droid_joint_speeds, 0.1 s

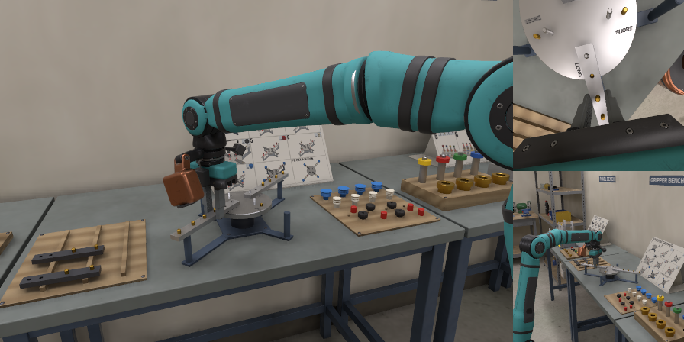R joints -26 11 89 0 80 -99, 701 309 79, 0 -1 -100, -82 -58 0, 23. Camera -25 487 412, 89 -35 -30, -37 -93 -2

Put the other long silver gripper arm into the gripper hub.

[0.00, 0.00, 0.00, 0.00, 0.00, 0.00, 1.00]
